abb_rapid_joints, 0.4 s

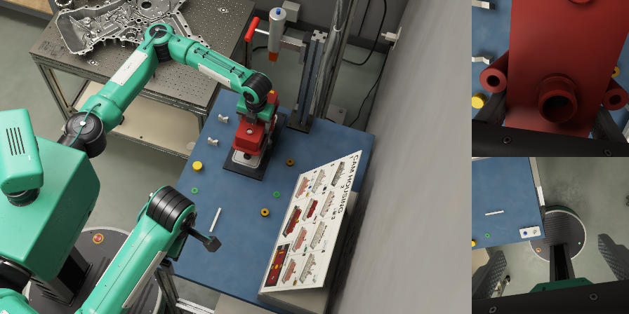R joints 127 15 -80 77 -57 114 -107, 501 -17 523, 0 0 -100, 0 -100 0, 110. L joints 84 84 -77 102 91 -97 108, 491 554 169, 0 0 -100, 100 -1 0, 78. Torso joints 625. Base. Camera 747 -351 1672, -16 45 -88, 94 34 1
T_ROB_R: MoveAbsJ [126.7,15.0,-80.0,77.4,-56.9,114.2,-107.1], vmax, fine, tool0;
T_ROB_R: g_MoveTo 110.0;
T_ROB_L: MoveAbsJ [83.8,84.0,-76.6,102.0,90.8,-97.2,107.6], vmax, fine, tool0;
T_ROB_L: g_MoveTo 78.4;
Set_torso [625.3];
Set_base [0.0,0.0,0.0];

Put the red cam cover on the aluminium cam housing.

T_ROB_R: MoveAbsJ [126.6,15.0,-80.0,77.5,-56.9,114.2,-107.0], vmax, fine, tool0;
T_ROB_L: MoveAbsJ [83.1,84.0,-76.9,102.6,89.8,-96.3,108.0], vmax, fine, tool0;
T_ROB_L: g_MoveTo 68.4;
